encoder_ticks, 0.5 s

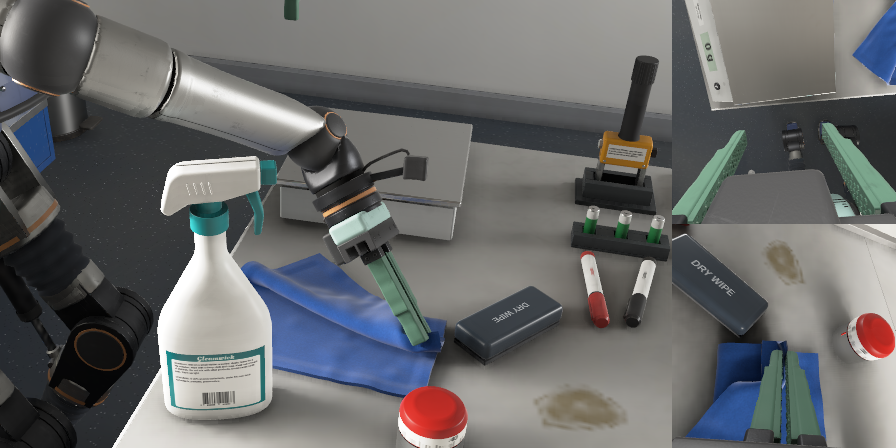R joints 80 8 -118 51 -130 58 73, 667 -176 39, 59 -35 -73, -16 -93 32, 4. L joints 97 37 -82 97 -83 102 -119, 447 157 268, 0 0 -100, 0 -100 0, 80. Torso joints 329. Camera 725 -877 611, -18 83 -54, 97 23 3
2954,2135,701,2631,574,2712,2879,4,3147,2465,1119,3150,1102,3203,698,80,329

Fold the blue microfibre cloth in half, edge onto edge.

2941,2131,700,2607,572,2698,2874,0,3147,2465,1119,3150,1102,3203,697,80,329
